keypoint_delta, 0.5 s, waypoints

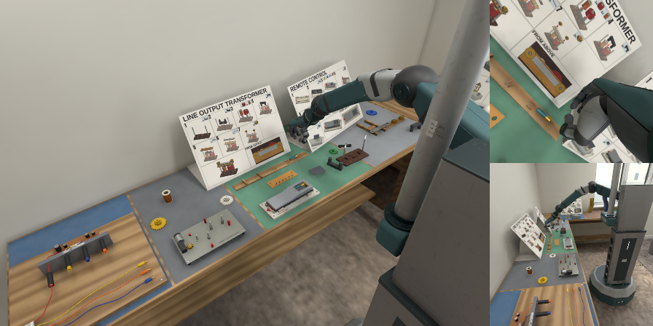R 176 696 1032, 10 99 7, -60 0 80, 6, tips 18 32 106, 18 63 107, 6 44 74. Base. Camera 785, -4 61 79, 100 6 0

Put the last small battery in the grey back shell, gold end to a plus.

R492564502503499498497499504t500500500i500500500m500500500 B500500500
